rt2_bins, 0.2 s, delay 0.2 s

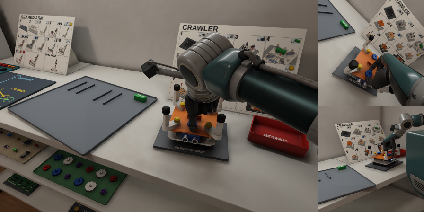R 518 -23 82, -1 0 -100, 89 46 -1, 10, tips 15 29 124, 15 64 125, 6 44 68, -10 40 60, -21 40 54. Camera 171 -230 377, 62 59 -53, 68 -73 -1

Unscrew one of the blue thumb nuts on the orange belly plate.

0 128 128 128 129 129 197 255 128 128 128 128 128 128 128 128 128 128 128 128 128 128 128
